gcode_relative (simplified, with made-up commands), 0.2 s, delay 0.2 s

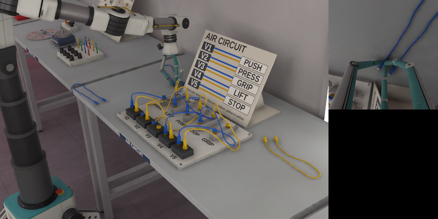R 669 -307 5, -6 -12 -99, 90 -44 0, 4, tips 0 -11 198, 5 6 197, -3 7 197. Base. Camera -545 -1766 902, 54 69 -48, 76 -64 -7

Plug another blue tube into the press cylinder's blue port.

G91 G1 X0.4 Y-0.1 Z13.4 A0.0 B0.0 C0.0 S34.4
